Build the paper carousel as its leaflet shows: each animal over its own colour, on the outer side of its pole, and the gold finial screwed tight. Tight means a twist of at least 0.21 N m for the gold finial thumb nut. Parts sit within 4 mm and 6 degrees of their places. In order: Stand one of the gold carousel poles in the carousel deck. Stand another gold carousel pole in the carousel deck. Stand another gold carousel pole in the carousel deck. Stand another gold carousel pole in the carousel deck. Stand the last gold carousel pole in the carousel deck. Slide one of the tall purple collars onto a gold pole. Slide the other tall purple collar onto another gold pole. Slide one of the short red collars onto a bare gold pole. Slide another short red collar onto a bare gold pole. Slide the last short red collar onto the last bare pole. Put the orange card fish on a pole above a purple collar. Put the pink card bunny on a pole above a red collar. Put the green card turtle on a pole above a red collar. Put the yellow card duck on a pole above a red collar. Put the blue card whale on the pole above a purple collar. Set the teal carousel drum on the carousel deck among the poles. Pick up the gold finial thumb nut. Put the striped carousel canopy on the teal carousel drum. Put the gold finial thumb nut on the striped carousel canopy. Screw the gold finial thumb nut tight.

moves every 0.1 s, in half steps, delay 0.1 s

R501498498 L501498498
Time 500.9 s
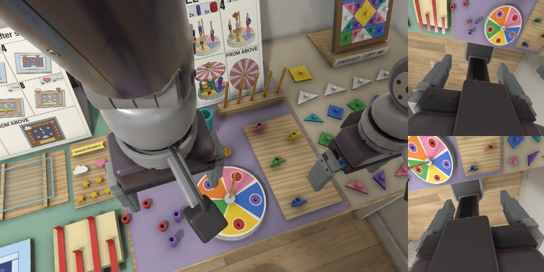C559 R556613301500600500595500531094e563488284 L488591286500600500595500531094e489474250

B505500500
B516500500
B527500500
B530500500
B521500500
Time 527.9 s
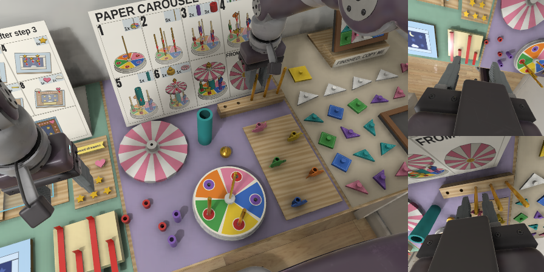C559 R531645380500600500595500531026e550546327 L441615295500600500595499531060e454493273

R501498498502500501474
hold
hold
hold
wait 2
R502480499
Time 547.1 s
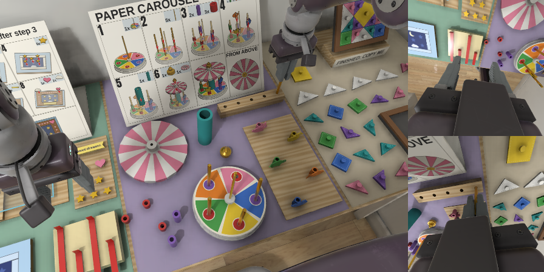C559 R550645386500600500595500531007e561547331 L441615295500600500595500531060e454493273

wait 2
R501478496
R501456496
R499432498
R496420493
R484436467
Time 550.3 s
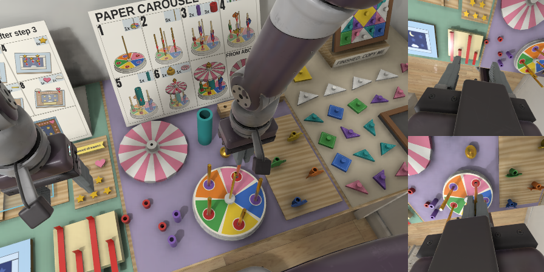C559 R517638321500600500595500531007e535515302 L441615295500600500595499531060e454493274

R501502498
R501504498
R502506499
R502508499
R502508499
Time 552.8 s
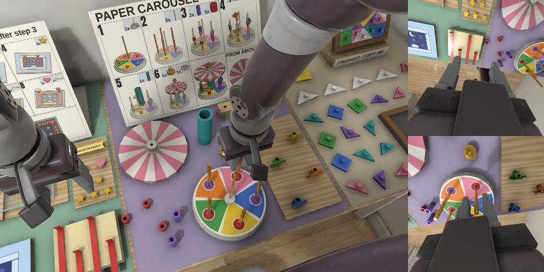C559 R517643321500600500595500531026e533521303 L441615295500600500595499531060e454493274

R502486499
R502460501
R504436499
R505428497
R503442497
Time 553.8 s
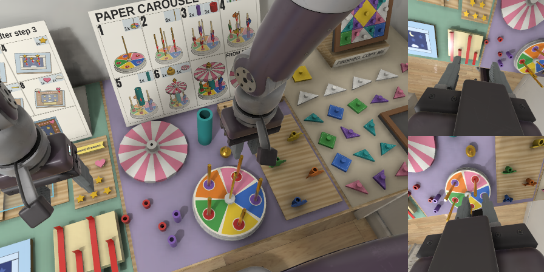C559 R518629321500600500595500531026e537508299 L441615295500600500595499531060e454493274

R524492503500484500503 L525506499500500500495
R540488507500474500500 L540512499
R549488510500468500500 L550518499500500500490
R552490508500464500500 L554520501
R550490508500464500500 L553520502500500500497
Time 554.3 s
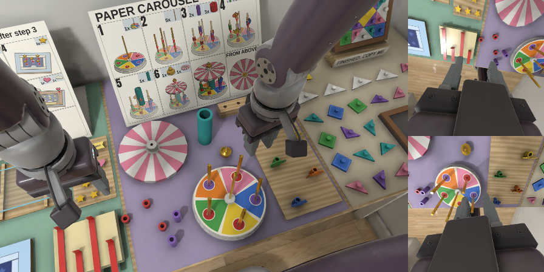C559 R527627323500600500585501553029e543505301 L451619295500600500595500531051e459495278

R546494505501464498500 L551520502
R543498502501464498503 L552522500502500501497
R539502501500462500500 L552522500
R539502501502462501500 L552522500500500500496
R541502501501464498500 L553522502
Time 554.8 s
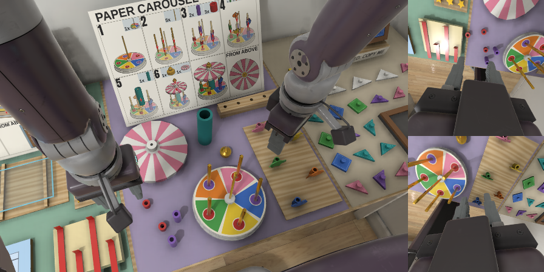C559 R538626324499600500562501578032e550504303 L464626295500600500595500531041e468499284

R543500504501464498500 L553522504500500500497
R541498503500464500500 L553520504
R542498499500464500503 L551520504
R540500499500464500500 L547528503
R540502499501464498500 L539536503
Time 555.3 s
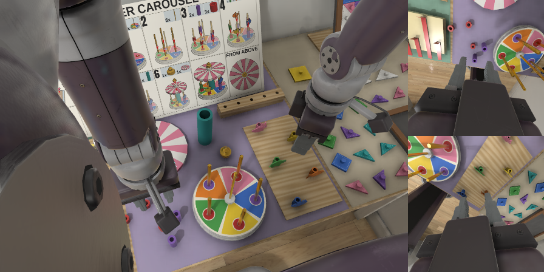C559 R549627325499600500533501594035e557503305 L477633296500600500595500531038e478506290

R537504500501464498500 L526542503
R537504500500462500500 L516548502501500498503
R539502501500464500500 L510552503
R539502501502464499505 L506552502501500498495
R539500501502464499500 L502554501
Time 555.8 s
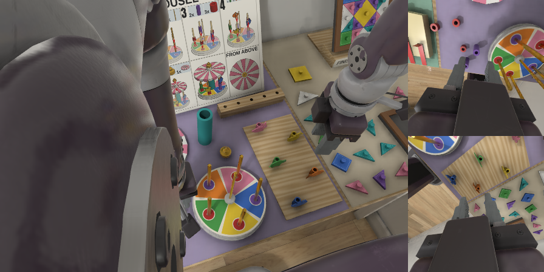C559 R559628325500600500500500600035e564503307 L482646297500600499595500531041e482519294

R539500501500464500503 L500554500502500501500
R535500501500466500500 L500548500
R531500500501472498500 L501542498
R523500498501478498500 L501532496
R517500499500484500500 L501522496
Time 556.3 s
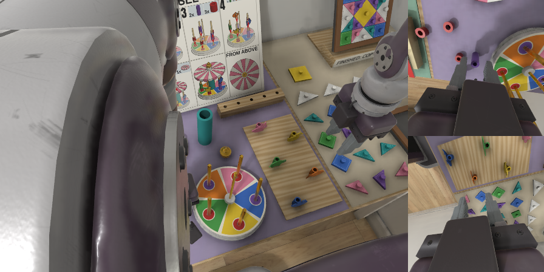C559 R567628326500600500474500597038e569503308 L482658298500600500595500531036e482530297

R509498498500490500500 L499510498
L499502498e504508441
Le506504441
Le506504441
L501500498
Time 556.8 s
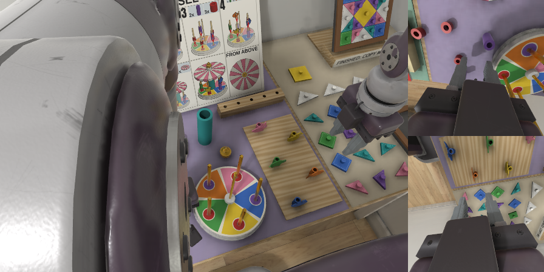C559 R569628326500600500468500595038e571503308 L482660297500600500595500531036e482533297

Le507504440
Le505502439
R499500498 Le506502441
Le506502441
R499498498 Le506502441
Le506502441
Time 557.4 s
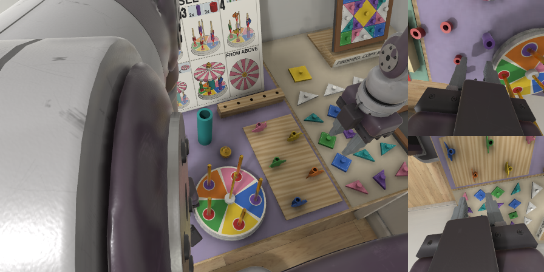C559 R569628326500600500468500595038e570504308 L482660297500600500595500531036e482533297

Le506502441
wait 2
L501498504500500500510
L501498513
L498498520
L499500525
L499500525
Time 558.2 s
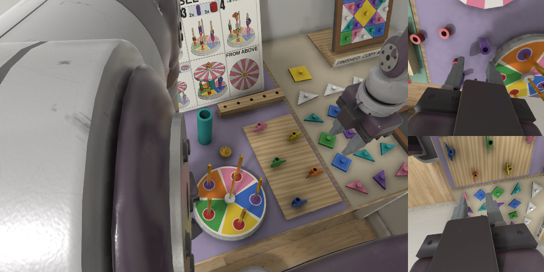C559 R569628326500600500468500595038e570503308 L482660301500600500595500531046e482533298

L498500529
L499498527
L499498525
L501498519
Re499500502 L500498515e499504496
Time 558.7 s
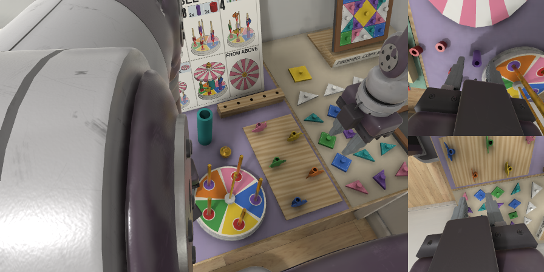C559 R569628326500600500468500595038e570503308 L482660309500600500595500531046e483534299

hold
hold
hold
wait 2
L499500498
L497500497
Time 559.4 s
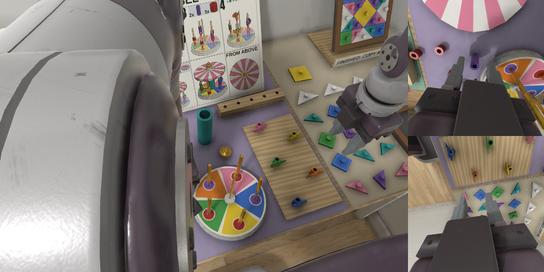C559 R569628326500600500468500595038e570503308 L482660310500600500595500531046e483534298

hold
hold
hold
L501500498500500500460
L501500498500500500460
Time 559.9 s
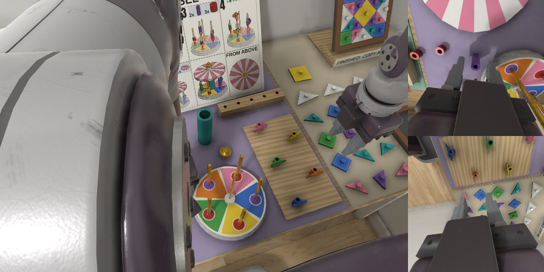C559 R569628326500600500468500595038e570503308 L482660310500600500595500531045e482534298

L499498498500500500468
hold
hold
hold
L501482498
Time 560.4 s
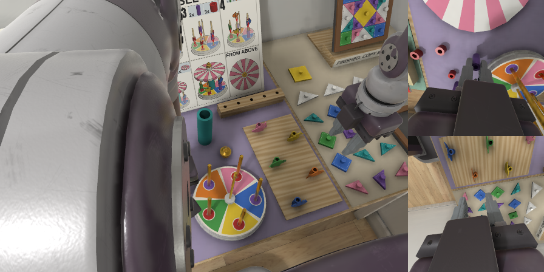C559 R569628326500600500468500595038e570503308 L482660310500600500595500531016e482534298

L501462498
L500440500
L501426498
L502420499
L506422500
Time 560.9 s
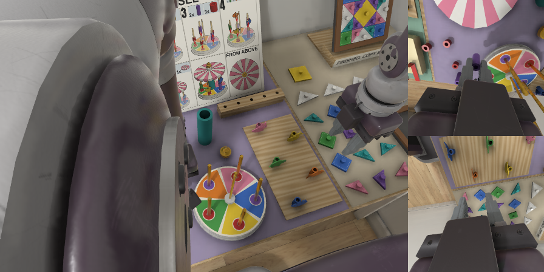C559 R569628326500600500468500595038e570503308 L482647310500600501595500531016e483523296

L510422501
L514422502
L520422503
L526428505
L543446510
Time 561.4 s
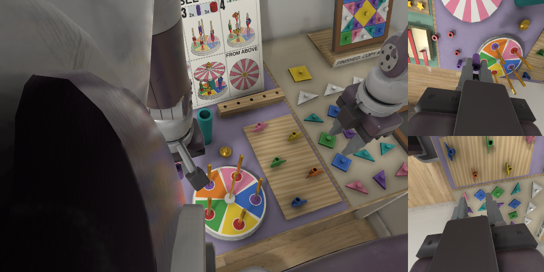C559 R569628326500600500468500595038e570503308 L486627310500600501595500531016e485505289

L558468516
L563488520
L555502520
L536514512
L520522503
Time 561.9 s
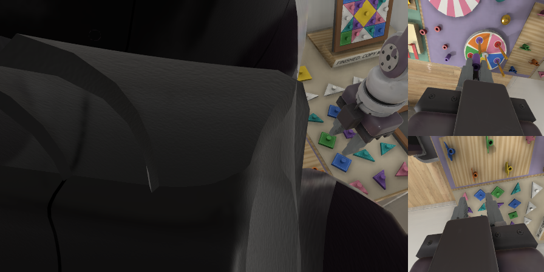C559 R569628326500600500468500595038e570503308 L500623315499600500595501531016e496502287

L506516500
L501506498
hold
hold
L499500498
hold
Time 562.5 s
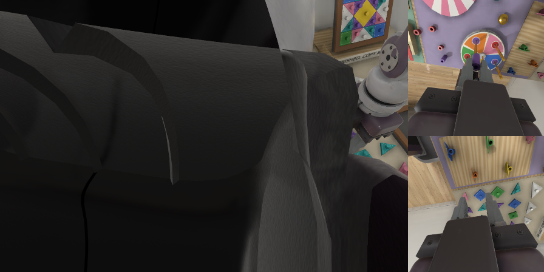C559 R569628326500600500468500595038e570503308 L501625315500600500595500531016e496504288

L496502499
L496504499
L498506499
L498506499
L499506498
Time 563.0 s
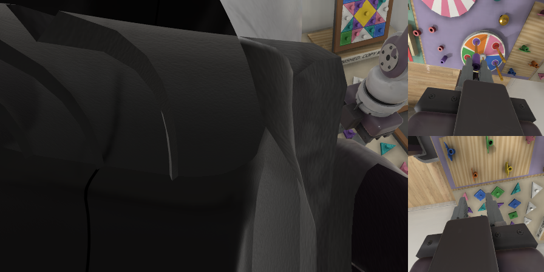C559 R569628326500600500468500595038e570503308 L501627315500600500595500531016e496505289

L499506498
L501508498
L500508500
L499508498
L499510498
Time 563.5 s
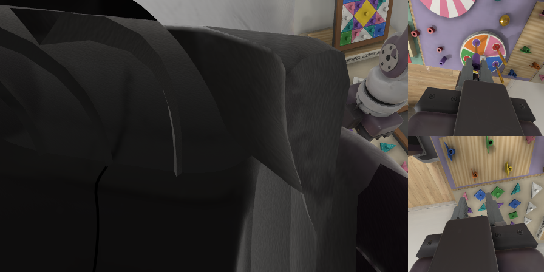C559 R569628326500600500468500595038e570503308 L500629316500600500595500531016e496507290

L499512498
L499510496
L499510496
L499510498
L501510498
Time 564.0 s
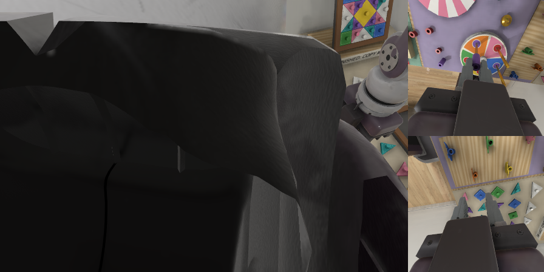C559 R569628326500600500468500595038e570503308 L500632315500600500595500531016e496510291

L501510498
L501510498
L499510498
L499510498
L499510498
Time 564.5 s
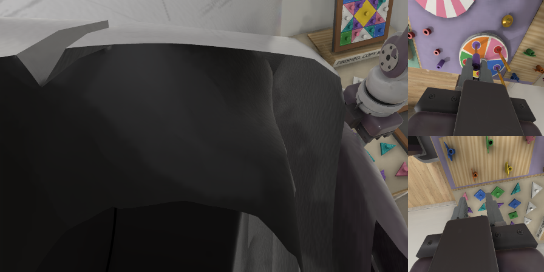C559 R569628326500600500468500595038e570503308 L501635315500600500595500531016e497512292

L501510498
L501510498
L501510498
L499510498
L499510498
